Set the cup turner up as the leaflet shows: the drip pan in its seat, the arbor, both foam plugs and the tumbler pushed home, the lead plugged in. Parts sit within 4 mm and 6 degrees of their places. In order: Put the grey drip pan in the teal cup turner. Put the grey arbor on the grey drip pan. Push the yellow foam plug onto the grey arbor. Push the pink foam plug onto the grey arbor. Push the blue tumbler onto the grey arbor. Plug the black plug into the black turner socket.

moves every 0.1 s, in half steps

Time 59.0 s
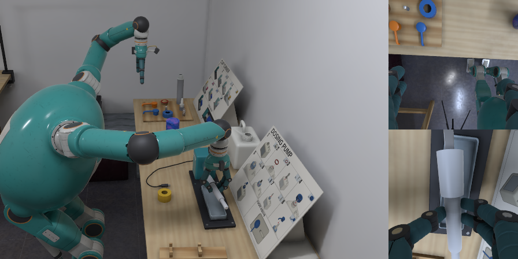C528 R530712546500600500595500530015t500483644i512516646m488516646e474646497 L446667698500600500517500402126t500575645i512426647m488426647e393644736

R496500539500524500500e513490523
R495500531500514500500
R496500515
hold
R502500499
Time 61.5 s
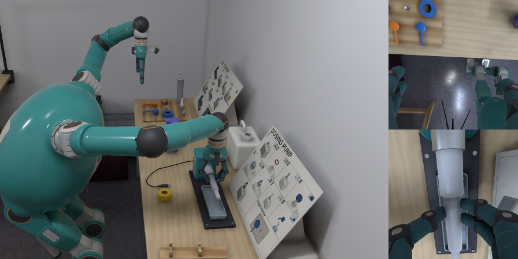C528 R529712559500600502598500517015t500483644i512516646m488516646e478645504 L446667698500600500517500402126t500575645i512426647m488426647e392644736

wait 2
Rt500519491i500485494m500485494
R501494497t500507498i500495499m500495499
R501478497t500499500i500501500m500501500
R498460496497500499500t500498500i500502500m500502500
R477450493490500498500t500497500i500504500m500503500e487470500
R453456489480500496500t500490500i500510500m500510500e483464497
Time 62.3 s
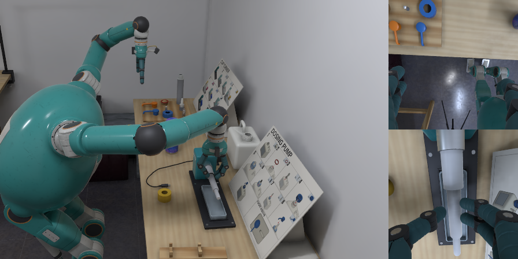C528 R527705558500600499599500517019t500481645i512518646m488518646e476642504 L446667697500600500517500402126t500575645i512426647m488426647e393644736

R431466488471498496500t500482500i500518500m500518500e481468493
R417478488469498495500t500477500i500523500m500523500e483472497
R411498493467498496500e491476504
R410510500467498496500t500490501
R411524508469498495500
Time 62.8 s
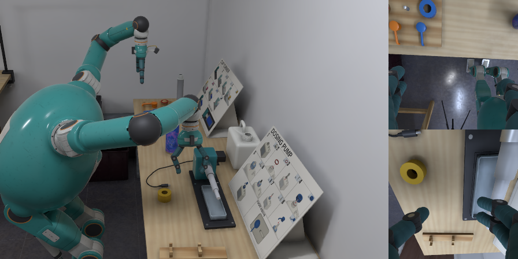C528 R505701556506595471598499519067t500457645i512541646m488541646e473634504 L446666697500600500517500402126t500575645i512426647m488426647e392643736

R416540513469500495500
R424550518469500495500
R432558521471498496500e537502584
R450556517479498497500
R467548511484500499500
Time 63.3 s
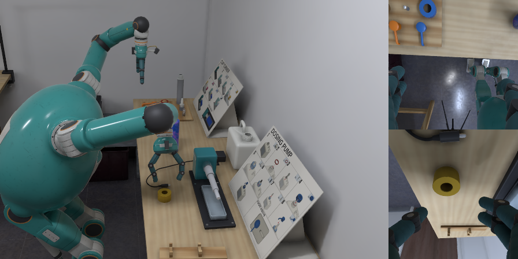C528 R486714559512584447598499521069t500456646i512543646m488542646e481634522 L446667698500600500517500402126t500575645i512426647m488426647e393644736

R485528505
R496510502498500501500
hold
R500500500
R500502500
R501516497
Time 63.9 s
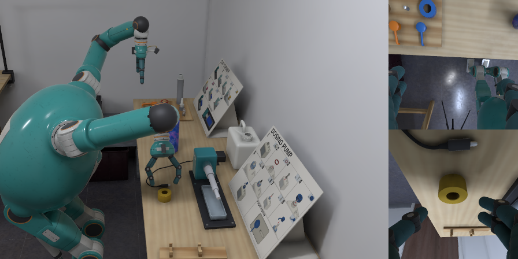C528 R484718560512582444598500521069t500456646i512543646m488542646e484636526 L446667698500600500517500402126t500575645i512426647m488426647e393644735

R501530493
R502536490
R502536490
R500534491
R501530493
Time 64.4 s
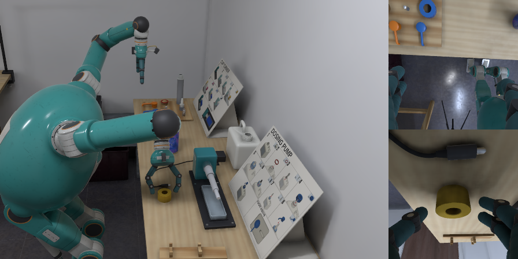C528 R485727558512582444598500521070t500456646i512543646m488542646e486642526 L446667698500600500517500402126t500575645i512426647m488426647e393644735

R502518495
hold
hold
hold
Rt500508499i500491500m500491500
Rt500512499i500488500m500488500
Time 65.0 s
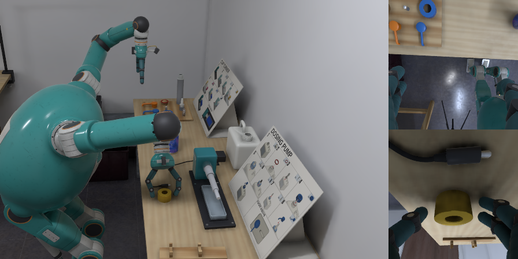C528 R485729557512582444598500521067t500457646i512541646m488541646e486643526 L446667698500600500517500402126t500575645i512426647m488426647e393644736

Rt500512500i500488500m500488500
Rt500512500i500488500m500488500
Rt500502500i500498500m500498500
Rt500510497i500493498m500492498
R500502500t500521493i500485496m500484496
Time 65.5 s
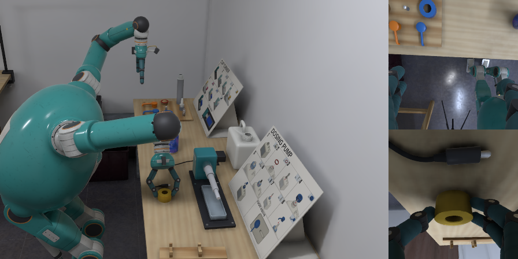C528 R485729557512582444598500521044t500468645i512530646m488530647e486643526 L446667698500600500517500402126t500575645i512426647m488426647e393644736

Rt500528490i500479494m500479494
R500490496503500501500m500479494
R503470488507500501500t500528490i500479494m500477493
R508462470517500503500e464472422
R515464442529500506500e436480373
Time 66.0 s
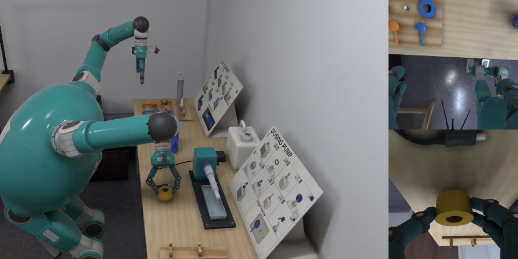C528 R486724554511586450598500521041t500470645i512529646m488529646e482640517 L446667698500600500517500402126t500575645i512426647m488426647e393644736

R523472425535500508500
R528474423536502507500
R531476428536502507500
R535478433538500506500
R539482438538500506500
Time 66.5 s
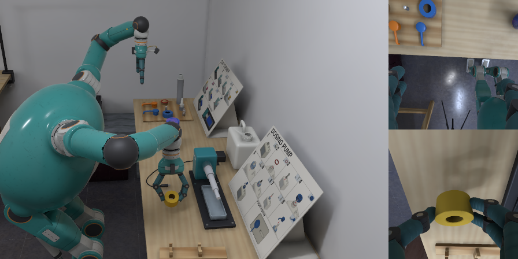C528 R493717536504598482598500520041t500470645i512529646m488529646e457643482 L446667698500600500517500402126t500575645i512426647m488426647e392643736

R543482440536500507500
R544482447536500507500
R545486455536500507500
R548490460538500506500
R550492466538500506500
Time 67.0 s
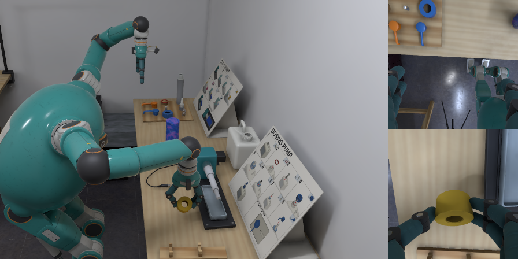C528 R505713523497598518598499519041t500470645i512529646m488529646e444648473 L446667698500600500517500402126t500575645i512426647m488426647e392643736

R551494472536500507500
R551496481536500507500
R551498487536500507500
R555500490536502507500
R556500498538502506500
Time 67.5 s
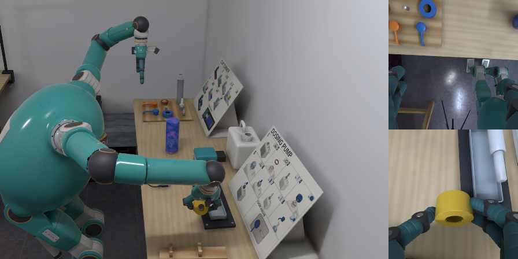C528 R519712518490586550598500518041t500470645i512529646m488529646e452649476 L446667698500600500517500402126t500575645i512426647m488426647e392643736

R558502506537500505500
R557504513537500505500
R556506520538502506500
R542506524532502507500e553558533
R525506526524500504500e531558519 Le501504502
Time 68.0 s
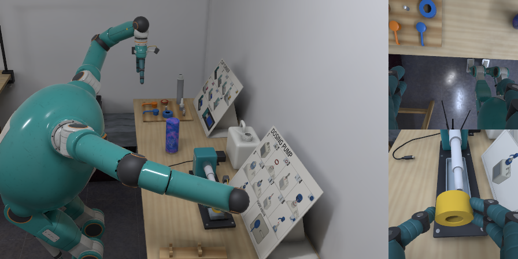C528 R533712523486563576598500518041t500470645i512529646m488529646e468660487 L446667698500600500517500402126t500575645i512426647m488426647e392644736

R510504517514500502500e511538506
R502500508507502501500
R499500503
hold
hold
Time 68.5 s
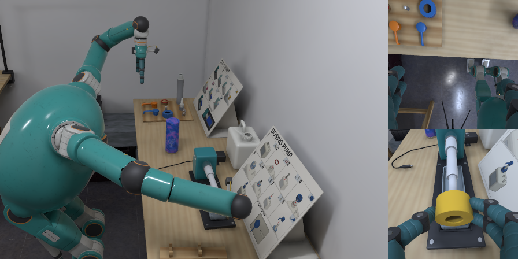C528 R534713525486558581599500517041t500470645i512529646m488529646e470665487 L446667698500600500517500402126t500575645i512426647m488426647e393644735

R499500516503500501500
R496500533504502500500
R491500546504502500500e488502488 Le500498500
R491498551e489504490
R492500548e494506492
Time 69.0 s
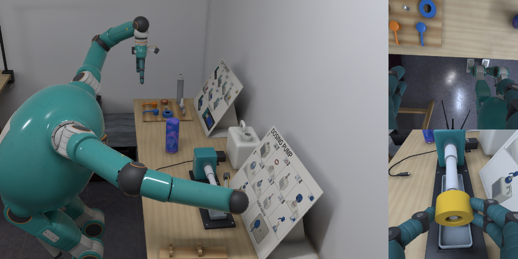C528 R533712535486555582599500517041t500470645i512529646m488529646e468665485 L446667698500600500517500402126t500575645i512426647m488426647e393644736

R493500541e495508494
R494502525
hold
hold
hold
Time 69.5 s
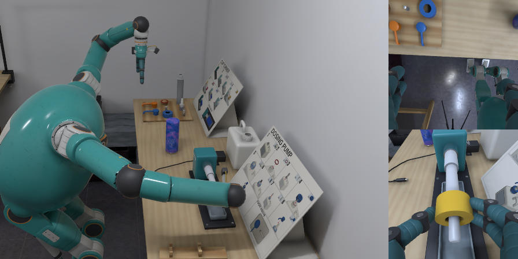C528 R532713540487555582599500516041t500470645i512529646m488529646e467666484 L446667698500600500517500402126t500575645i512426647m488426647e393644736

R498500519
R494500540e500508500
R491500557e499516498
R489500562e499520498
R490500564e503522501
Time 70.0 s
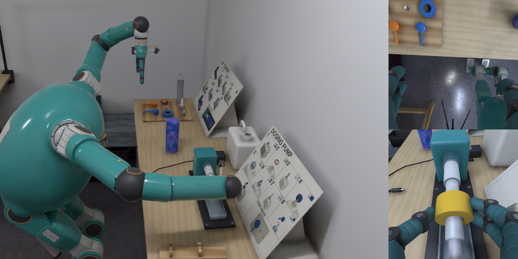C528 R530713553486555582599500516041t500470645i512529646m488529646e467669484 L446667697500600500517500402126t500575645i512426647m488426647e392644736

R489500558e504520503
R492500548e504516503
R495498536
R499500521
hold
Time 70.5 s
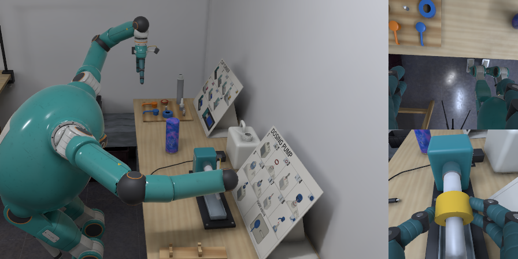C528 R528713560487556582599500516041t500470645i512528646m488529646e467672484 L446666697500600500517500402126t500575645i512426647m488426647e393644735

R500500504
R501500497
R501500497
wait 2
R502498499t500514497i500489498m500488498
R502494499t500501500i500499500m500499500
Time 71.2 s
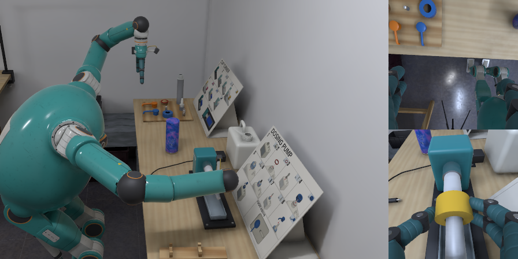C528 R528713560486555582599500516041t500470645i512528646m488529646e467672484 L446667698500600500517500402126t500575645i512426647m488426647e393644736

R502478499t500499500i500501500m500501500
R500460500499498498500t500498500i500503500m500503500
R500462500495490494500t500497500i500505500m500503500
R501476502491480486500t500493500i500508500m500506500
R504482503488474484500m500506500
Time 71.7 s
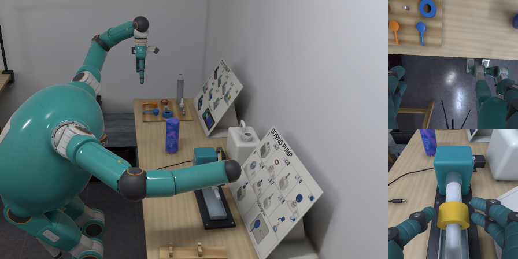C528 R528705560483559579597495524050t500466645i512533646m488533647e469669486 L446667698500600500517500402126t500575645i512426647m488426647e393644736

R505482502485472483500i500505500
R504484505485470483500
R504484509486470480500
R507484510486470480500e524480533
R509484509484472481500
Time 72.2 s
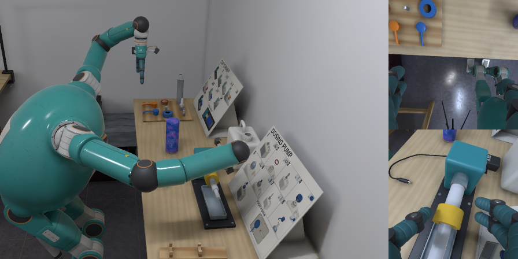C528 R530701561475572565585484550058t500462645i512537646m488538647e476666494 L446667698500600500517500402126t500575645i512426647m488426647e393644736

R509484509485472483500
R509486509485470483500
R510482511486470480500
R511482515486472480500
R511482515486472480500
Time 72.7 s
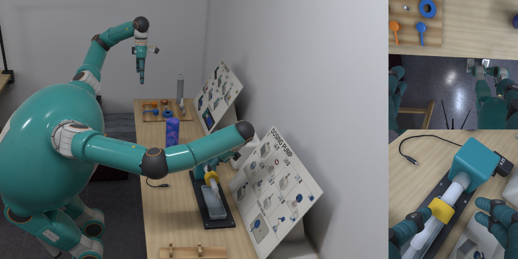C528 R532697563474584547565479573058t500462645i512538646m488538647e482662503 L446667698500600500517500402126t500575645i512426647m488426647e392643736

R513482514484470481500
R514484516485472483500
R513482518485472483500
R514482516486470480500
R515480517486470480500
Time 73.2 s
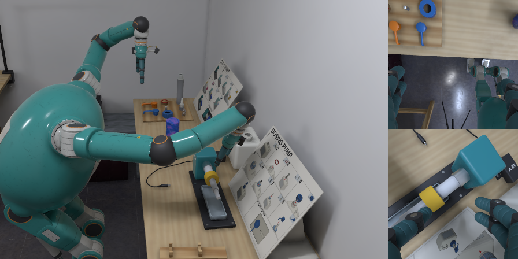C528 R536692567479593529538481590058t500462645i512538646m488538647e486657514 L446667698500600500517500402126t500575645i512426647m488426647e392643736

R515482517484472481500
R516482519484472481500
R517482518486470480500
R517480518487472482500e504474533
R515484517488474484500
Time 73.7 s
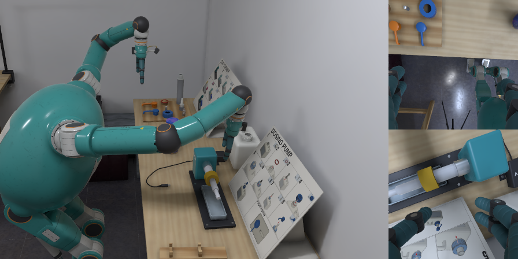C528 R541687571490599512509489599058t500462645i512538646m488538647e488651523 L446667698500600500517500402126t500575645i512426647m488426647e392644736

R512486516489478485500
R508494507493486490500
R503498501
R500500500500500500500
hold
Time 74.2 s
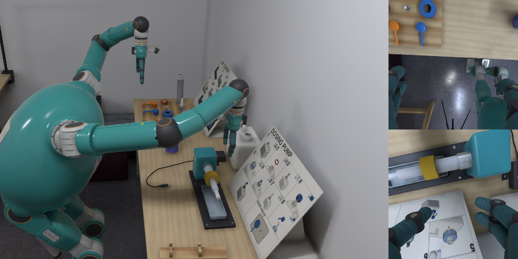C528 R543686573497600506498494600058t500462645i512538646m488538647e488649526 L446667697500600500517500402126t500575645i512426647m488426647e392644736

hold
hold
hold
B500500503
B501498512
B503495526
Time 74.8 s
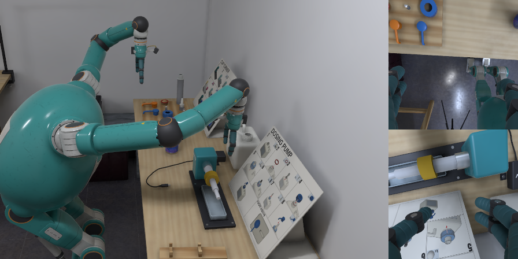C528 R543685576496600506497494600058t500462645i512538646m488538647e489649528 L445667698500600500519500402126t500575645i512426647m488426647e391644735

B505493539
B506491551
B507490560
B507488568
B508487573
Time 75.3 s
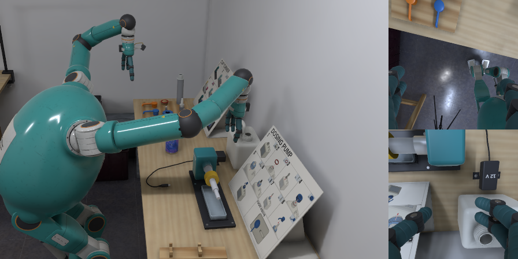C528 R548686604495600505477494597058t500462645i512538646m488538647e505649546 L428667705500600500538500407126t500575645i512426647m488426647e368644731

B509487576
B509488575
B508488572
B507489567
B507490559
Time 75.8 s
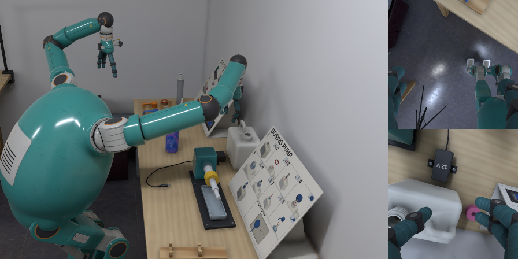C528 R546686645494600503451494587058t500462645i512538646m488538647e520649578 L403667709500600500562500421126t500575645i512426647m488426647e337644717

B506491549
B504493538
B502496525
B501498512
hold
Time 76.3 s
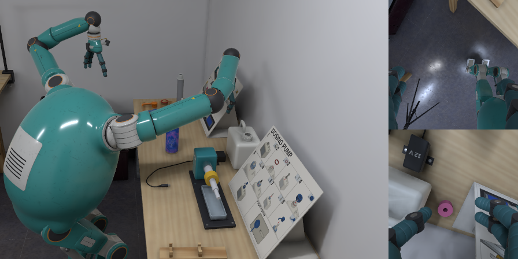C528 R541685663494600502441494580058t500462645i512538646m488538647e524649593 L391667708500600500571500430126t500575645i512426647m488426647e325644708

hold
hold
hold
R506510503497490495500
R513522504495478491500
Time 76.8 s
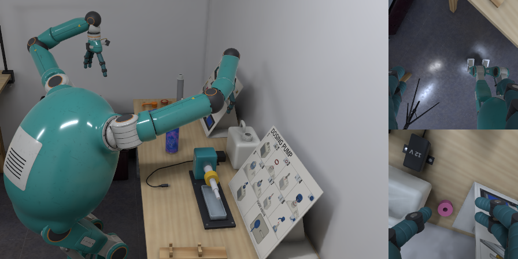C528 R542686663495600502439496579058t500462645i512538646m488538647e524649593 L391667708500600500571500429126t500575645i512426647m488426647e325644709

R517530507494470487500
R519532505495468485500
R519534505495468485500
R524538504495466485500
R526542503495466485500
